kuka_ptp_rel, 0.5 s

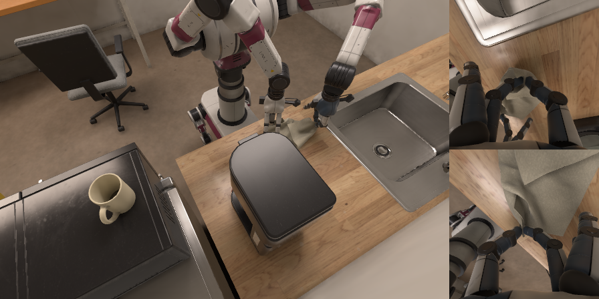R joints 145 -9 34 113 -31 -31 93, 427 -19 947, 2 0 -100, 83 -56 1, 0, tips 0 -12 145, 23 92 138, 0 5 146, -23 92 137. L joints 125 21 51 94 120 64 34, 549 111 985, 0 0 -100, 93 -38 0, 0, tips 0 10 146, 23 -84 143, 0 -8 148, -23 -84 143. Torso joints 211. Camera 886 -437 1723, -47 20 -86, 46 88 -5

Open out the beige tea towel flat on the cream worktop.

R: PTP_REL {A1 1.20, A2 2.51, A3 1.13, A4 -0.08, A5 -0.79, A6 -2.87, A7 -0.11}
R: SET_index({index_x 0.0, index_y -9.7, index_z 5.3})
R: SET_ring({ring_x 0.0, ring_y -9.6, ring_z 5.4})
L: PTP_REL {A1 -0.06, A2 -0.08, A3 0.02, A4 -0.14, A5 0.03, A6 0.05, A7 -0.05}
